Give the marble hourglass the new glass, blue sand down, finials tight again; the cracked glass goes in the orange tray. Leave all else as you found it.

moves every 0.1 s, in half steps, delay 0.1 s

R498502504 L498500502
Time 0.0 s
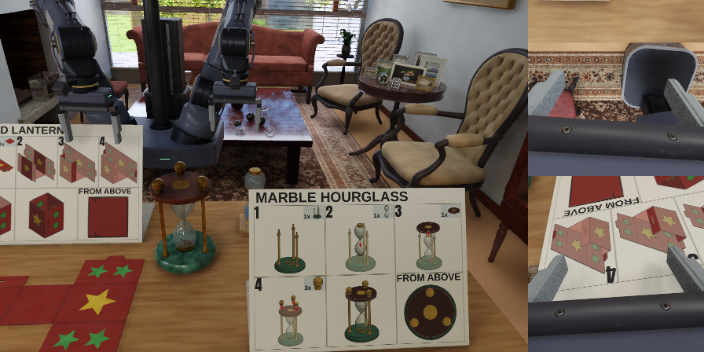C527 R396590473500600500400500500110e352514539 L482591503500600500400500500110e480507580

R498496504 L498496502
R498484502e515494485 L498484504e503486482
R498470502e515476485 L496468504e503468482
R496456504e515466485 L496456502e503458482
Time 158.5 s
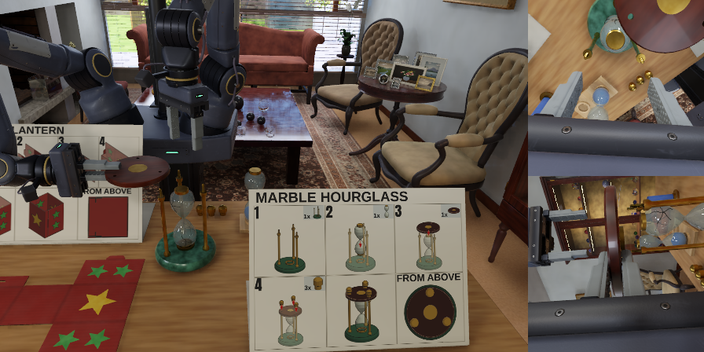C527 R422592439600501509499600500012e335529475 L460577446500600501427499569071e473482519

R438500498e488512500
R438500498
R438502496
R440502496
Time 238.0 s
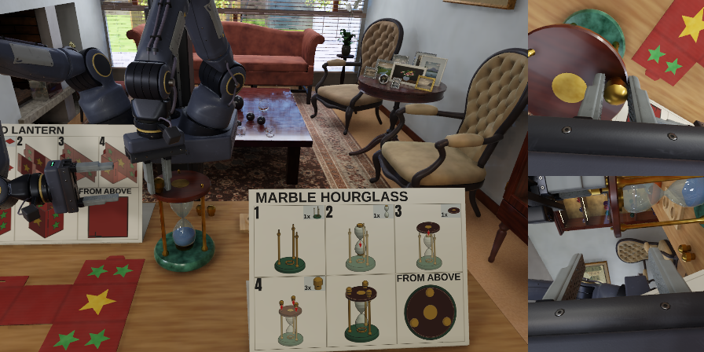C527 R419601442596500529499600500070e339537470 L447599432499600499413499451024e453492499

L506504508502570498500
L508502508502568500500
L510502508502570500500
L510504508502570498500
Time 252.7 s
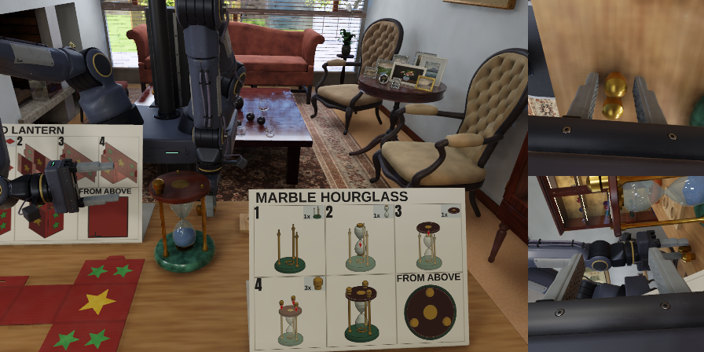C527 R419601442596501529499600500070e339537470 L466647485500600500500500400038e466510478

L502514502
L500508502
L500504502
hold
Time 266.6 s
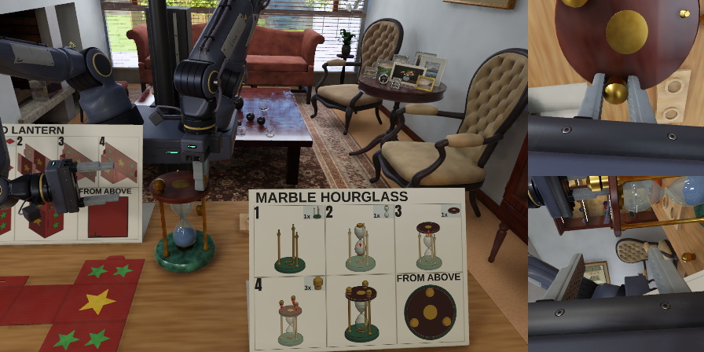C527 R419601442596501529499600500070e339537470 L469599438500600500517500598024e493493501

L502502504500568500500
L502500504500568500500
L500502504500570500500
L500502504500568500500
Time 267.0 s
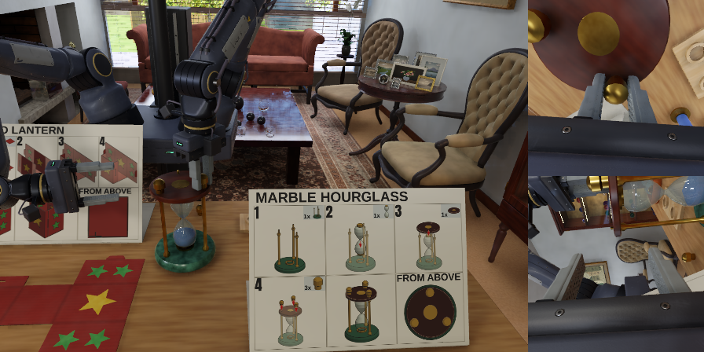C527 R419601442596501529499600500070e339537470 L469599438500600500564500577024e497495501

L500500504500570500500e505524470
L500500502500568500500
L500500502500568500500
L500500502500570500500
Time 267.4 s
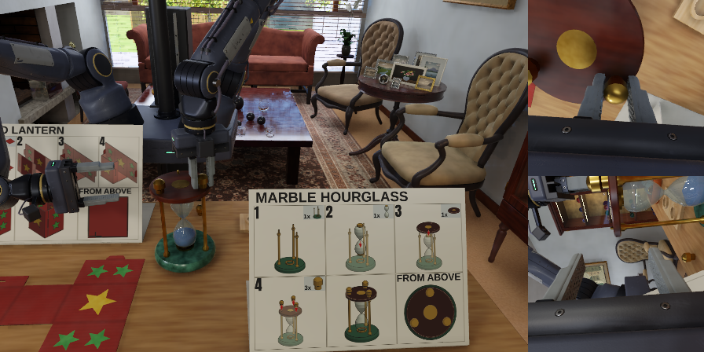C527 R419601442596501529499600500070e339537470 L469599438500600500593500536024e499496501

L500500502500568500500
L500502502500564500500
L500502502500540500500
L500502502500514500500
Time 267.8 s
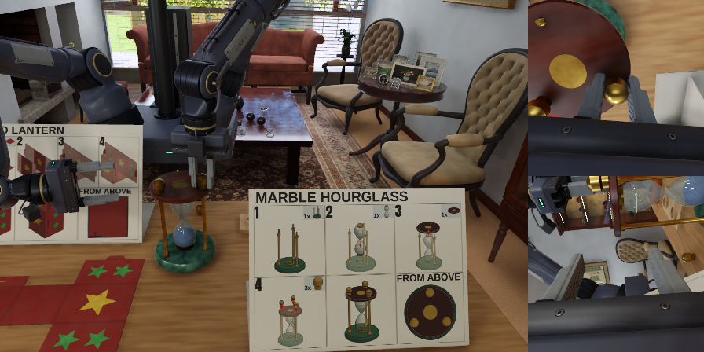C527 R419601442596501529499600500070e339537470 L469599439500600500599500486024e502498500

hold
hold
L498502502500500500515
L498502502500500500512
hold
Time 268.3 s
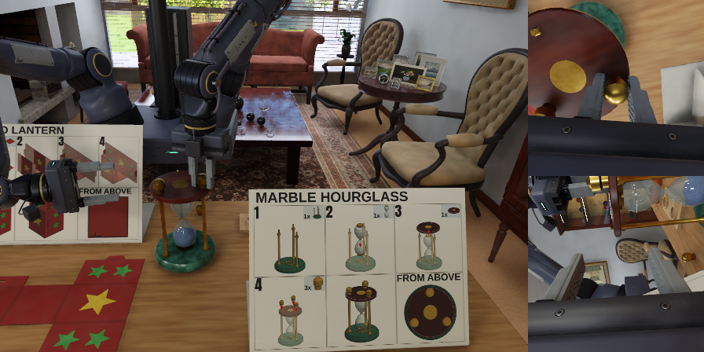C527 R419601442596501529499600500070e339537470 L469599439500600500598500480024e503498500

hold
L500500504500490500500
L502498504500476500500
L500496504500450500500
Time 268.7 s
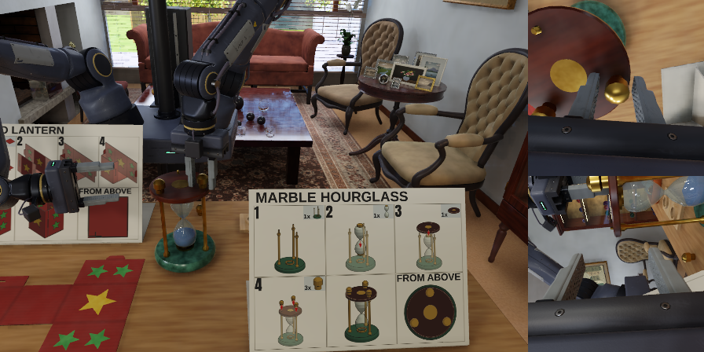C527 R419601442596501529499600500070e339537470 L468599438500600500598500482036e503498500

L498498504500420500500
L498500502498400500500
L500500502498392500500
L500500504500392500500
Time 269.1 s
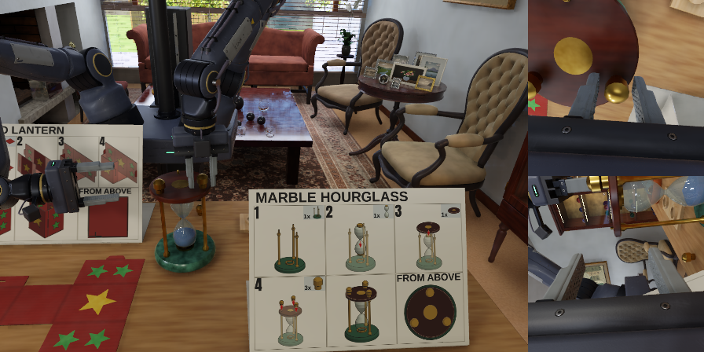C527 R419601442596501529499600500070e339537470 L468599438500600500597500526036e499496501

L500500504500392500500
L500500502500392500500
L500500502500392500500
L500502502500392500500
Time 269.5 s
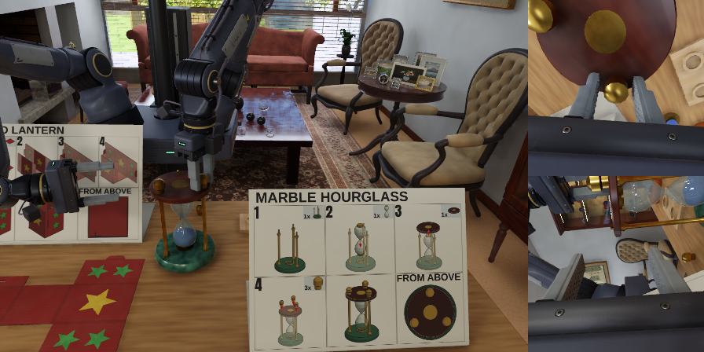C527 R419601442596501529499600500070e339537470 L468599438500600500539500592036e494494501

L500502504500390500500
L500500504500390500500
L502500504500392500500
L502500502500394500500
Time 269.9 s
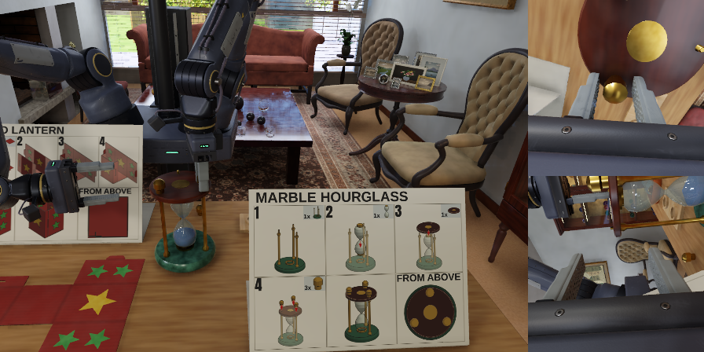C527 R419601442596501529499600500070e339537470 L469599438500600500460500591036e489492502

L500500502500392500500
L498500504500392500500
L500500504500392500500
L500502504502390500500
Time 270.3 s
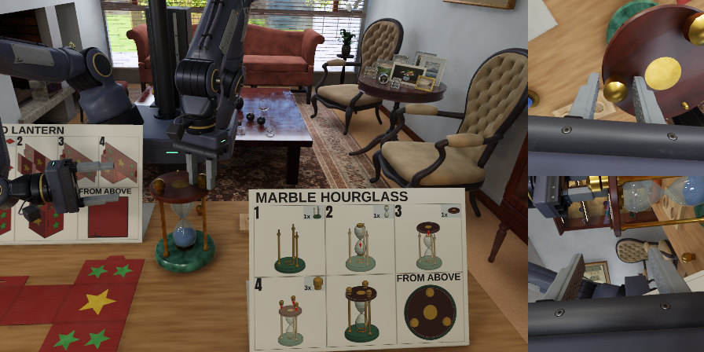C527 R419601442596501529499600500070e339537470 L469599438499600500406499535036e483490502

L500502502500392500500
L500502502500392500500e451512472
L500500504500394500500
L500500504500392500500
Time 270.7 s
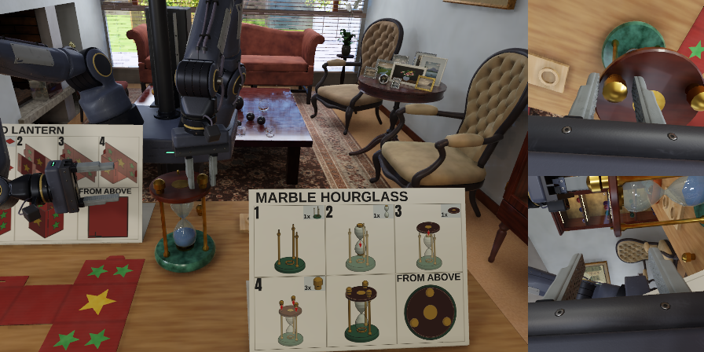C527 R419601442596501529499600500070e339537470 L469599438499600500410499456036e476489502

L502500504500394500500
L502500504500392498500
L500500504500392498500
L500500502500392500500
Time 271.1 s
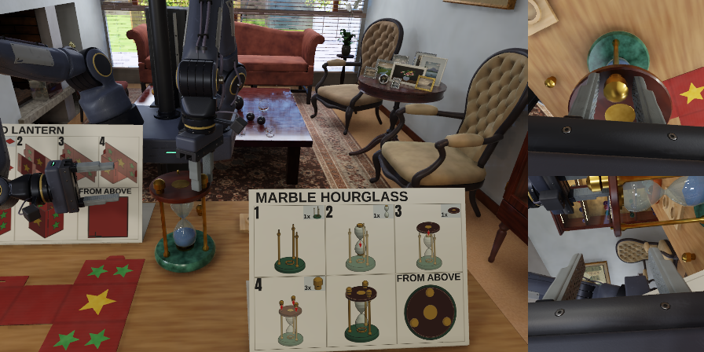C527 R419601442596501529499600500070e339537470 L469599439499600500460500408036e467489503

L500500502500394500500
L502500504500394500500
L502500504500394500500
L502500504500394498500
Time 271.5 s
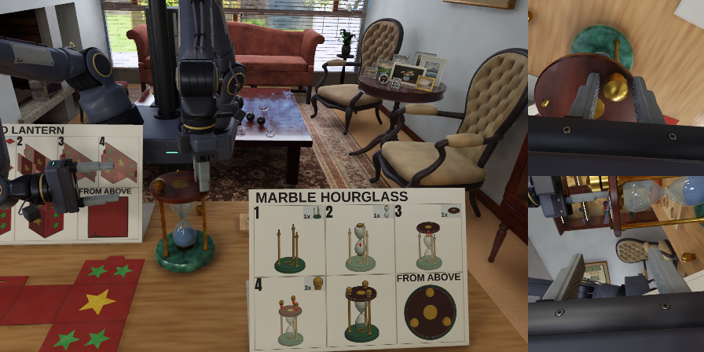C527 R419601442596501529499600500070e339537470 L469599438500600500548500412036e458490502

L500500504498392498500
L500502504498390498500
L502502504500394500500
L502500502500418500500
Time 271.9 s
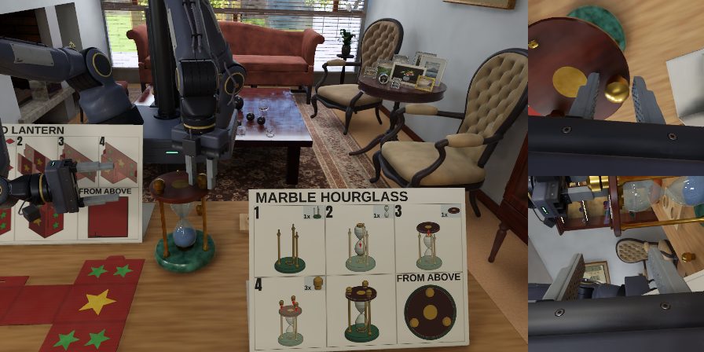C527 R419601442596501529499600500070e339537470 L468599439501600500597499474036e447492502

L502500502500460500500
hold
hold
hold
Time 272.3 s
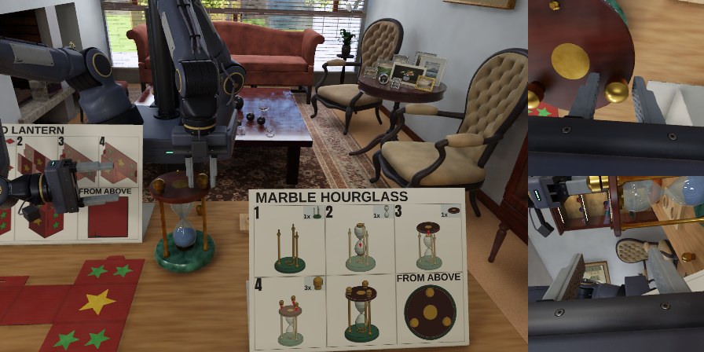C527 R419601442596501529499600500070e339537470 L468599438500600500599500512036e442495501

hold
L502500502498500500464
hold
hold
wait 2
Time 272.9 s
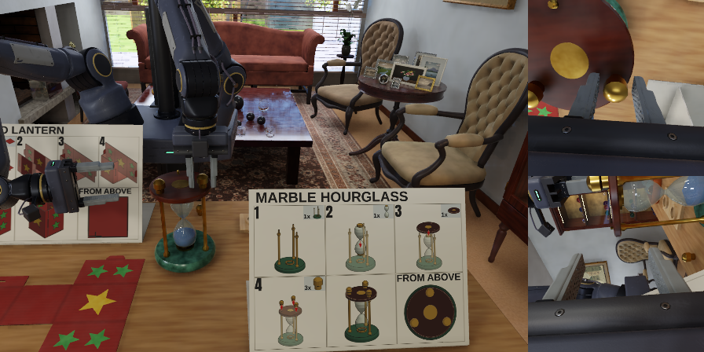C527 R419601442596501529499600500070e339537470 L469599438500600500599500512036e443494501

hold
hold
hold
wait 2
L500500502500514500500
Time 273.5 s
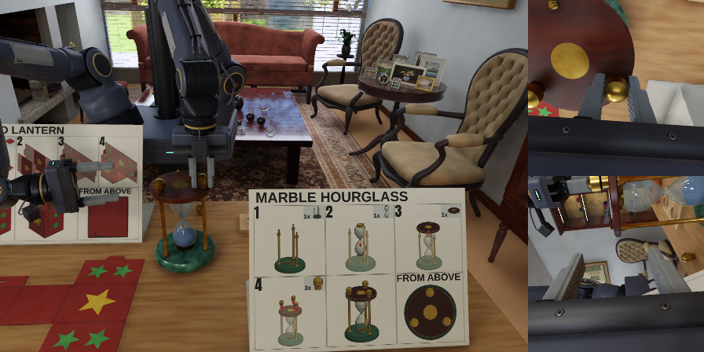C527 R419601442596501529499600500070e339537470 L469599438500600500599500512024e443494501

L500502502500532500500
L500502504500550500500
L500502504500562500500
L500502504500568500500
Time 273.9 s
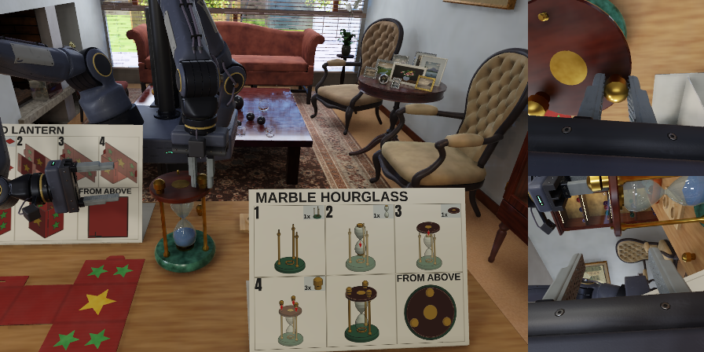C527 R419601442596501529499600500070e339537470 L469599438500600500600500490024e445493501

L500502504500570500500
L500502504500568500500
L500502504500570500500
L500500502500568500500
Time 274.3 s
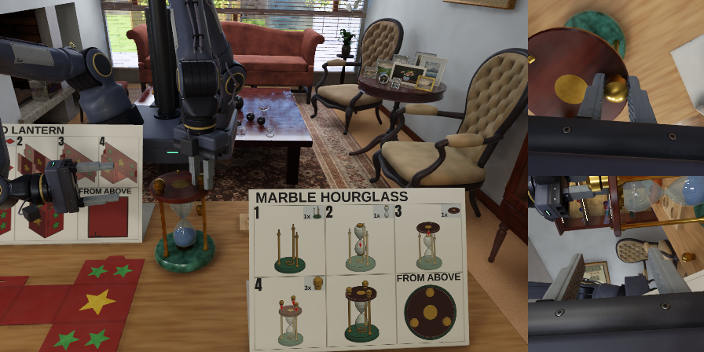C527 R419601442596501529499600500070e339537470 L469599438500600500582500443024e452491502

L500500502500570500500
L500502502500568500500
L500502504500570500500
L500502504500568500500
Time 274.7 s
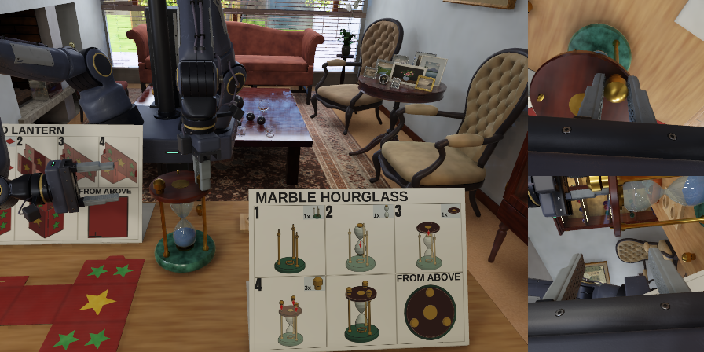C527 R419601442596501529499600500070e339537470 L469599439500600500543500410024e459490502

L500502504500568500500
L500502504500570500500
L500502502500568500500
L500500502500568500500
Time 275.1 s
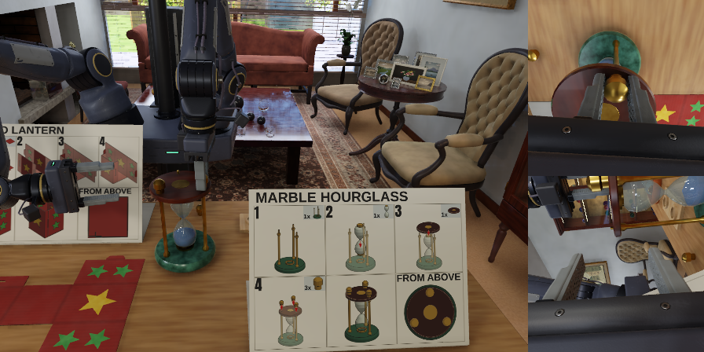C527 R419601442596501529499600500070e339537470 L469599439500600500499500400024e465489502

L500500502500568500500
L500500502500568500500
L500500502500570500500
L500500502500568500500
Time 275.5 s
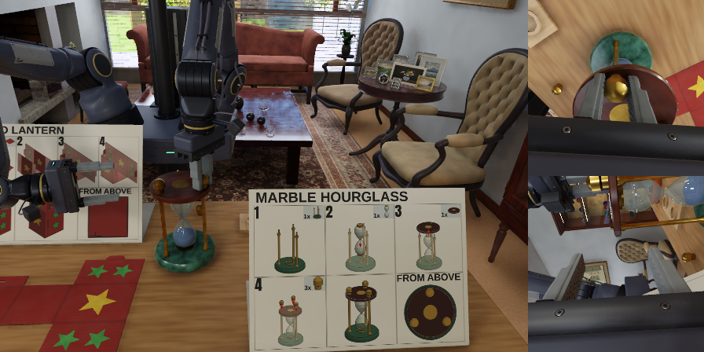C527 R419601442596501529499600500070e339537470 L469599439500600500450500414024e470489502

L500500502500568500500
L500500502500570500500
L500500502500568500500
L500500502500568500500
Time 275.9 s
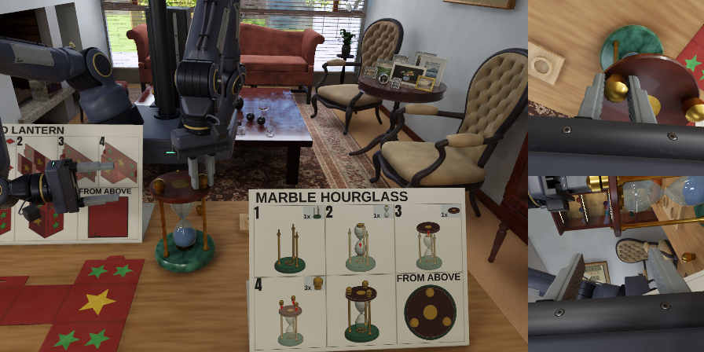C527 R419601442596501529499600500070e339537470 L469599439500600500410500456024e476489502

L500500502500568500500
L500500502500570500500
L500500502500568500500
L500500502500568500500
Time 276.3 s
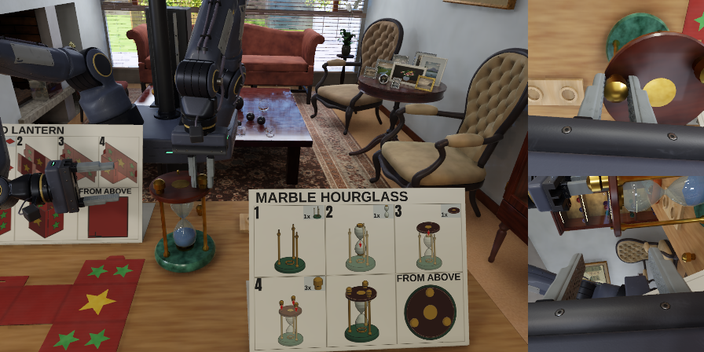C527 R419601442596501529499600500070e339537470 L469599438500600500400500506024e480490502

L500500502500568500500
L500500502500568500500
L500500502500570500500
L500500502500568500500
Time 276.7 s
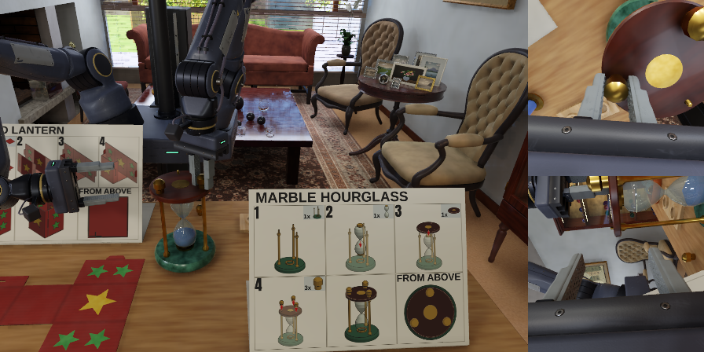C527 R419601442596501529499600500070e339537470 L469599438500600500416500555024e485491502

L500500502500566500500
L500500504500568500500
L500500504500570500500
L502500504500570500500
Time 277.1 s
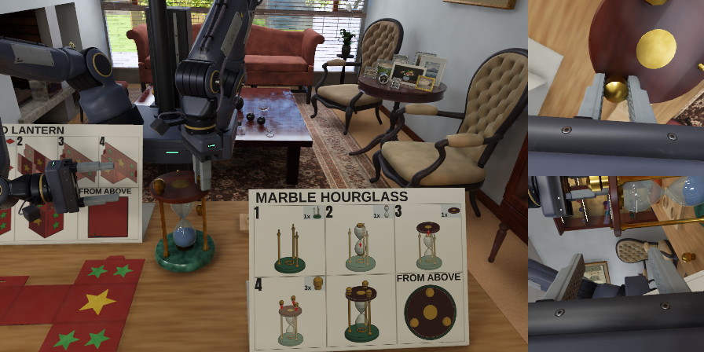C527 R419601442596501529499600500070e339537470 L469599438500600500454500589024e489492502

L502500504500570500500
L500500504500568500500
L500500504500568500500
L500500504500570500500
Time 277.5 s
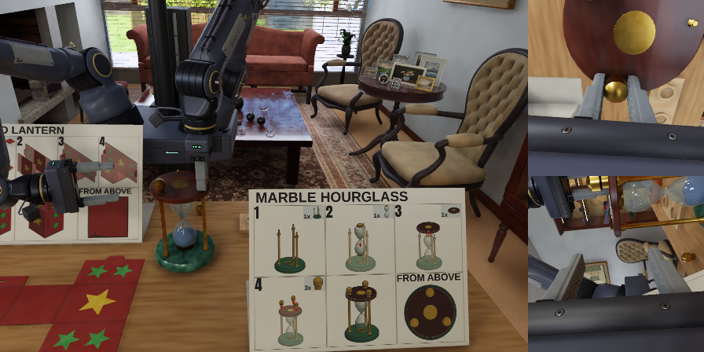C527 R419601442596501529499600500070e339537470 L469599438500600500504500600024e493493501

L500500504500570500500
L500500504500570500500
L500500504500568500500
L500500504500568500500
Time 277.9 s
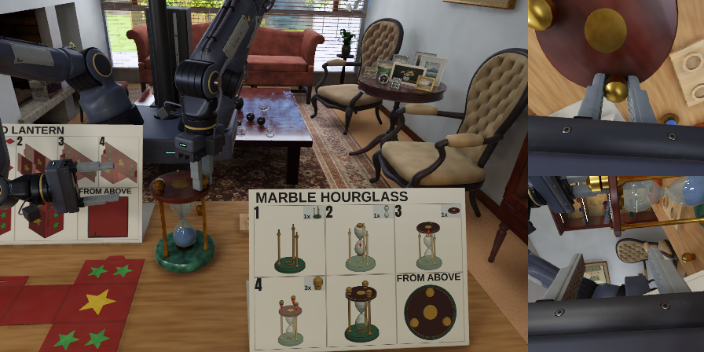C527 R419601442596501529499600500070e339537470 L469599438500600500553500585024e496495501

L500500504500570500500
L500500504500570500500
L500500504500568500500
L500500504500570500500
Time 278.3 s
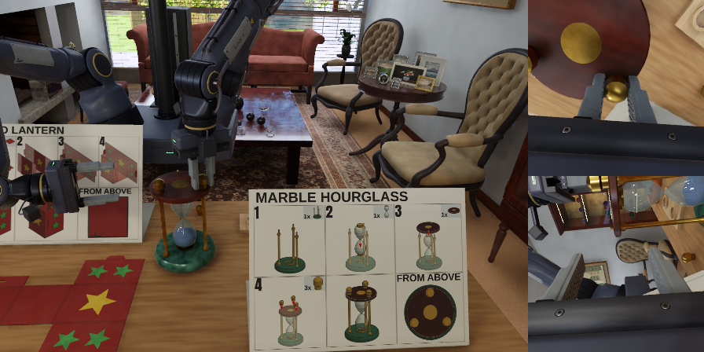C527 R419601442596501529499600500070e339537470 L469599438500600500588500548024e499496501

L500500504500570500500
L500500504500568500500
L500500504500564500500
L500500504500542500500
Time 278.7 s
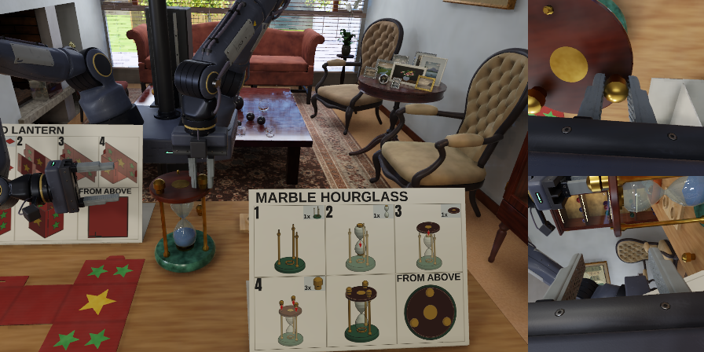C527 R419601442596501529499600500070e339537470 L469599438500600500600500498024e503498500

hold
hold
hold
L500500504500500500514
L500500504500500500512
